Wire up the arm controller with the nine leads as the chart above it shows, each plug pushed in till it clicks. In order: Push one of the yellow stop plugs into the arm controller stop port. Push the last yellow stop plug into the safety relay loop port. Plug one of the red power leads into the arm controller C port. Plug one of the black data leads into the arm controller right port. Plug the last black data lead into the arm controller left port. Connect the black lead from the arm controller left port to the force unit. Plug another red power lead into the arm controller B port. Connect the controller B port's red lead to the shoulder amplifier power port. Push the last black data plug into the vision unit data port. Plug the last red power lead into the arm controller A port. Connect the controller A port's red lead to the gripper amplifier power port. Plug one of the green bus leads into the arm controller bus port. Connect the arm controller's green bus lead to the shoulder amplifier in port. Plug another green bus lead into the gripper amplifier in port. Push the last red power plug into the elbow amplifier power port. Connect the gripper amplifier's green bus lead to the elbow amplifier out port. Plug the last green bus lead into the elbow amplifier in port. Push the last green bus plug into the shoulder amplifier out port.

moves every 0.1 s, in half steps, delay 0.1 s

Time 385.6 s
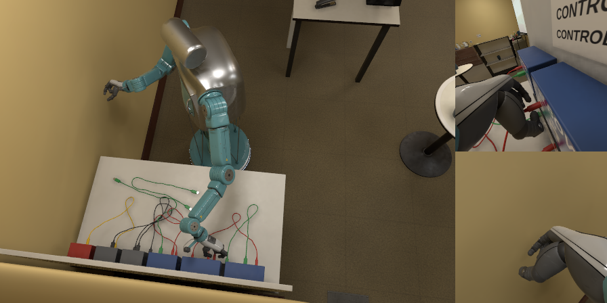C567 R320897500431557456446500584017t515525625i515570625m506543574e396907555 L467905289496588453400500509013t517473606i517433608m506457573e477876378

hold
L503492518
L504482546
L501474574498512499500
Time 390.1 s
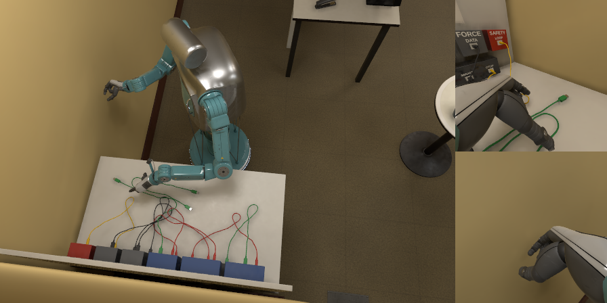C567 R320897500431557456446500584017t515525625i515570625m506543574e396907555 L361925386448576538558500581067t515511624i515400626m506457574e473896395

L404506516506482508500t500488501i500511500
L405518519506482508500t500490500i500510500
L420534520504482508500t500491500i500511500
L446540518503488505500t500490500i500511500
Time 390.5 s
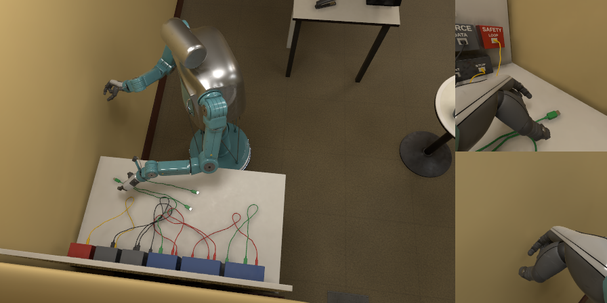C567 R320897500431557456446500584017t515525625i515570625m506543574e396907555 L341929389439572534548500588046t515497625i515415626m506456574e455901407

L468536513501494504500t500490500i500510500
L488524504499496502500t500490500i500512500e488502511
Lt500491500i500505500
Lt500491500i500506500
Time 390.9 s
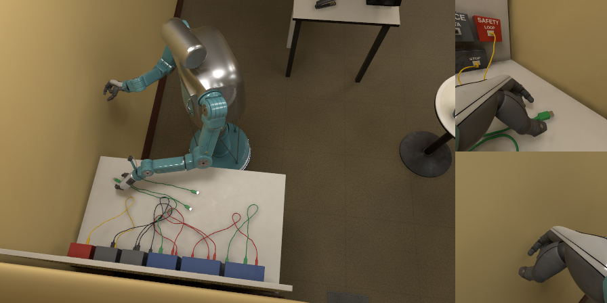C567 R320897500431557456446500584017t515525625i515570625m506543574e396907555 L337934391437570532545500589028t515485625i515428626m506457574e451902410

L500500500t500491500
Lt501494499i501512498m500500499
Lt500499500i500502500m501500500
L487492506t500498500m500500501
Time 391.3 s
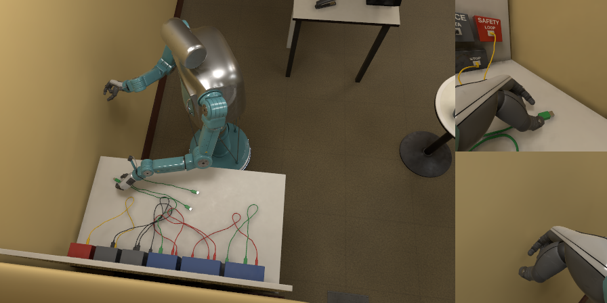C567 R320897500431557456446500584017t515525625i515570625m506543574e396907555 L337934391437571532545500589016t515477624i516435625m506457574e451902410

L472482514m500500501
L461486521
L461500521
L477518511
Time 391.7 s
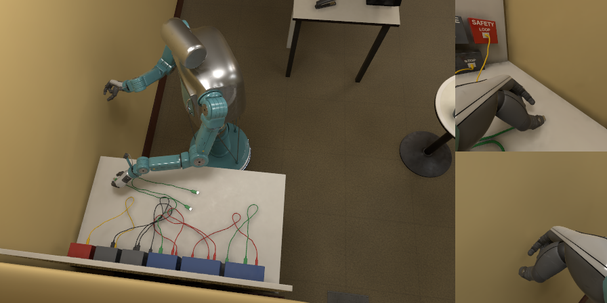C567 R320897500431557456446500584017t515525625i515570625m506543574e396907555 L330932394437571532545500589017t515476625i516432626m506457575e444901413

L500534500
L513540494
L511536493
L508528494
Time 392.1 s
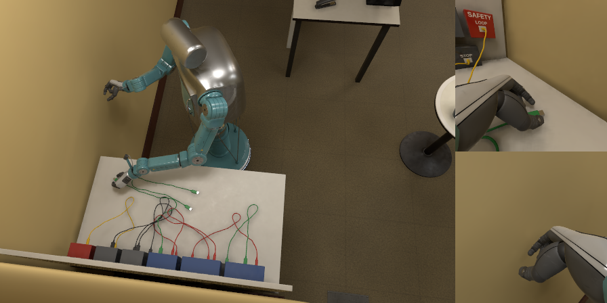C567 R320897500431557456446500584017t515525625i515570625m506543574e396907555 L331939394437571532545500589017t515476625i516432626m506457575e444902414

L507522498
L505512497
hold
Li499499499
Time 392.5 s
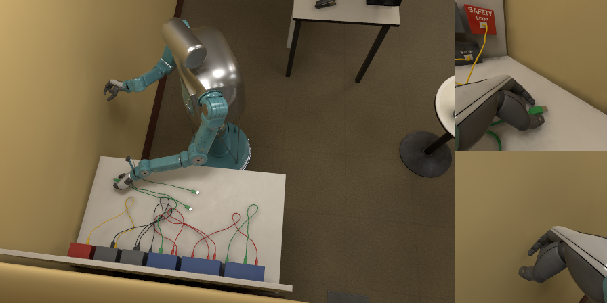C567 R320897500431557456446500584017t515525625i515570625m506543574e396907555 L331941393436570532545500589017t517476625i516432626m506457575e444902414

Lt498500499
Lt498497500i499502500
Lt498494500i500503501
Lt498495500
Lt499494500i500506500
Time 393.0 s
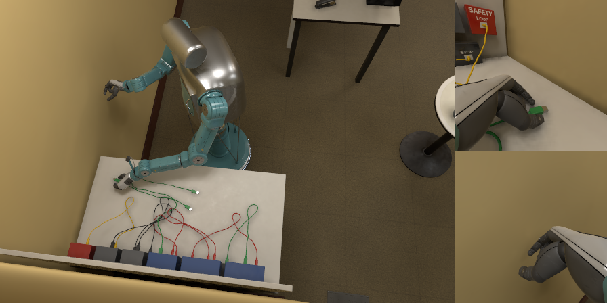C567 R320897500431557456446500584017t515525625i515570625m506543574e396907555 L332941393436570532545501589013t517472625i516433626m506457575e445902414

Lt499494499i500507499
Li500508499
Lt498495500i500507500
L502508501i500505500
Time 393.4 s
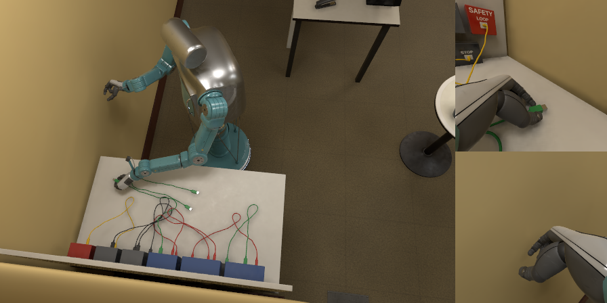C567 R320897500431557456446500584017t515525625i515570625m506543574e396907555 L332941393436570532545501589005t516468624i516439626m506457575e445902414

Lt499497499i500505498m500500499
L501510503t501484494i503517493m500500497
L501508503t502471487i505528486
L502486501499498497500t503466483i507531483m500500497
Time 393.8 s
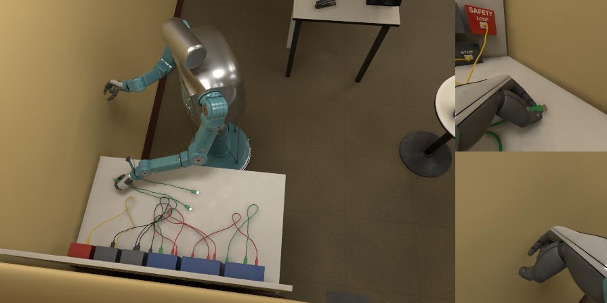C567 R320897500431557456446500584017t515525625i515570625m506543574e396907555 L332941393436570532545500589002t517466624i516441625m506456573e445902414

L503458499499496497500t502466484i506532483m500500497
L523432487500486500500t502472487i505528486m500500497
L554424470500474500500t501479492i504522491m500500497e542514499
L578428456500466500500t501482494i503518493m500500497e552516503
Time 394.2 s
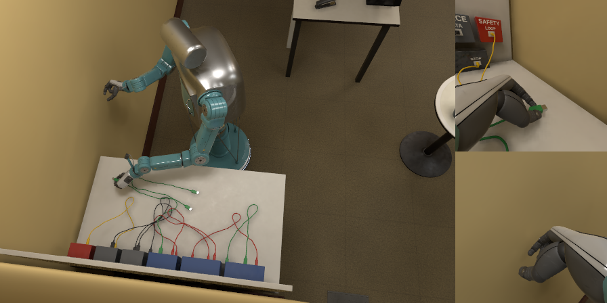C567 R319897500431557456446500584017t515525625i515570625m506543574e396907555 L337929390434571525535501594002t516466624i516441625m506456569e450904415

L589438450500462500500t502479492i504522491m500500497e552516509
L594448445501458498500t502475490i504526488m500500497e546516513
L595452443499456497500t503471487i506529486m500500497e540514513
L597456442499456497500t503469485i506532483m500500497e535512514
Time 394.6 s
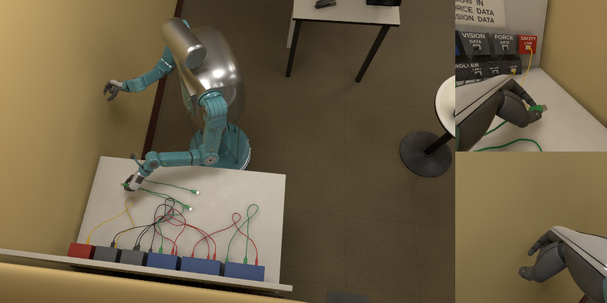C567 R320897500431557456446500584017t515525625i515570625m506543574e396907556 L357917378430571504506500600002t516466624i516441625m507456566e460907417

L597460442500454500500t504467484i507533482e529508514
L597466442500454500500m500499498e523506512
L596468439499452497500e516504508
L597472437499452497500
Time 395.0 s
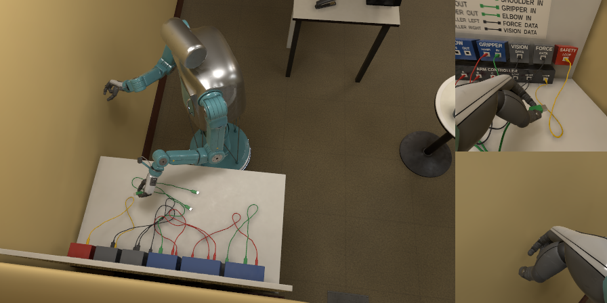C567 R320897500431557456446500584017t515525625i515570625m506543574e396907556 L378909365433571481473501596002t516465624i516441625m507455563e466909419

L597472437501452498500
L597476436501452498500
L596478435501450498500e499496489
L594482432501450498500e497494482
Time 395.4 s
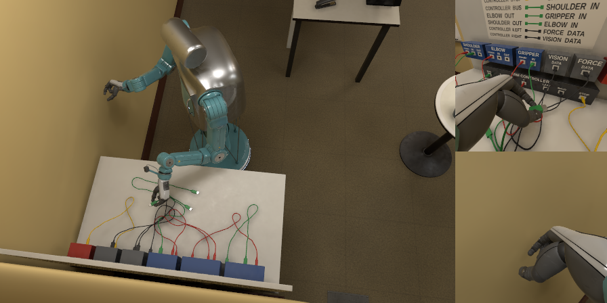C567 R320897500431557456446500584017t515525625i515570625m506543574e396906556 L399904350444572459442500581002t516465624i516441625m507455563e467908419

L595484431501452498500e496492480
L594486428501452498500e494492475
L590488427499454497500e491488470
L589492424501454498500e491486465
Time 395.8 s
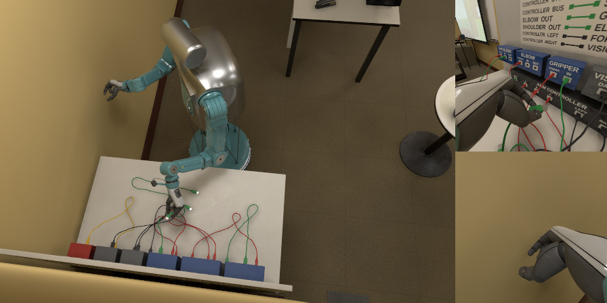C567 R320897500431557456446500584017t515525625i515570625m506543574e396907556 L420901335462573443417501556002t516465624i516441625m507455563e466907414

L586494419500456500500e490480461
L582496413500458500500e488476454
L575496409501460498500e484468448
L555500411501464498500e477462444
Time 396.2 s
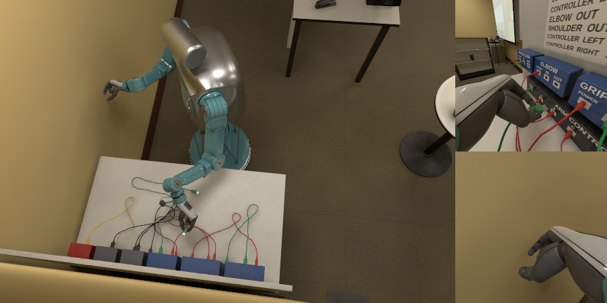C567 R320897500431557456446500584017t515525625i515570625m506543574e396906556 L438900316481573434404501528002t516465624i516441625m507455563e463901404

L537500415498470499500
L517502430498480499500
L501500446500490500500
L496500469
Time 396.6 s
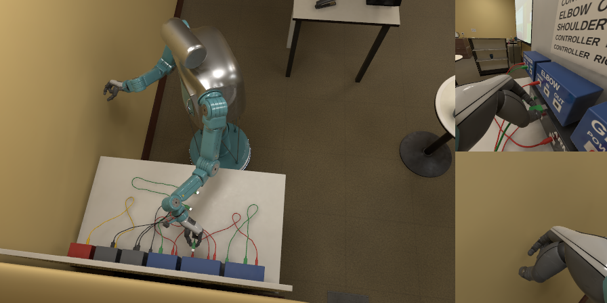C567 R320897500431557456446500584017t515525625i515570625m506543574e396906556 L443900301492573432401501512002t516465624i516441625m507455563e457893394

L497498489
Lt504469485i507531483
Lt503476490i505525489m500500499
Lt501483494i503518493m500499498
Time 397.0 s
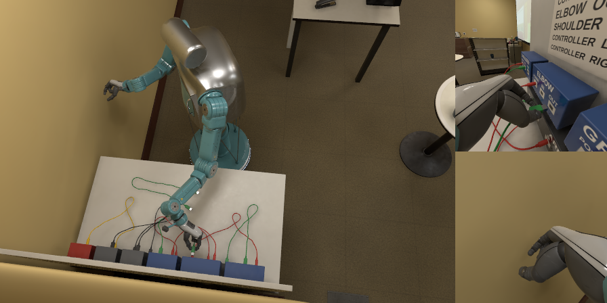C567 R320897500431557456446500584017t515525625i515570625m506543574e396906556 L443900299492573432401501512002t517465624i516441625m507455563e457892393

Lt501486495i503515494m500500499
L498500499i503516494
Lt501485495
hold
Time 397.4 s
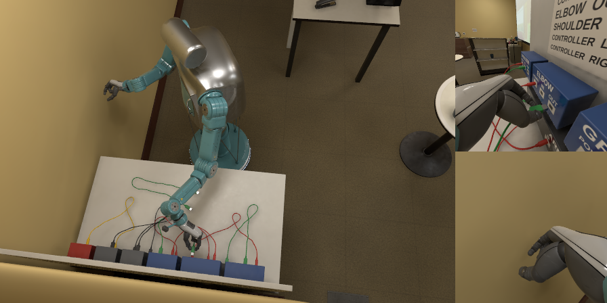C567 R320897500431557456446500584017t515525625i515570625m506543574e396906556 L443900299492573432401501512003t517466624i516441625m507455562e457892393

hold
hold
hold
L499506496496496499500
L498510493494494498500
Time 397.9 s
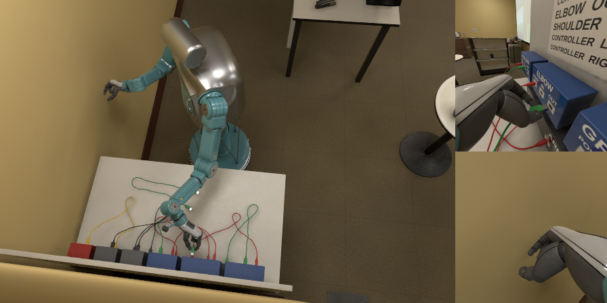C567 R320897500431557456446500584017t515525625i515570625m506543574e396906556 L443900299493572431401501511003t516466624i516441625m507455562e456892393

L497506491
L497502489
L499500489
L501500492
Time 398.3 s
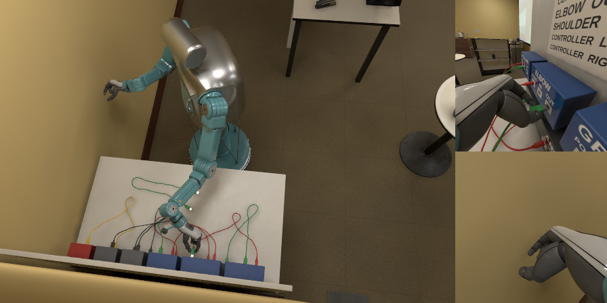C567 R320897500431557456446500584017t515525625i515570625m506543574e396906556 L443901297495572430400502510003t516466624i516441625m507455562e455891392

L498498493
L498500493
hold
Lt502483494i503517494m500500501
